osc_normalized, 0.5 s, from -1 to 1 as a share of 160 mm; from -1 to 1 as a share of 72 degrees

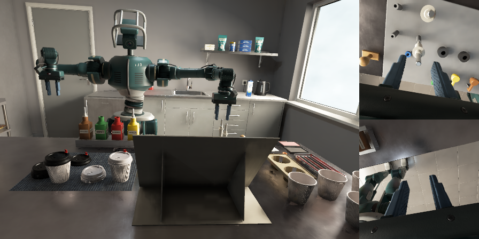R 278 -379 262, 0 0 -100, 1 -100 0, 36. L 473 517 204, 0 0 -100, 0 -100 0, 44. Base. Camera 1460 233 467, -96 7 -27, 6 100 5

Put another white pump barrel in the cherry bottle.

[0.000, 0.000, 0.000, 0.000, 0.000, 0.000, 0.35, 0.001, 0.003, -0.229, 0.000, 0.000, 0.007, 0.21, 0.000, 0.000, 0.000]
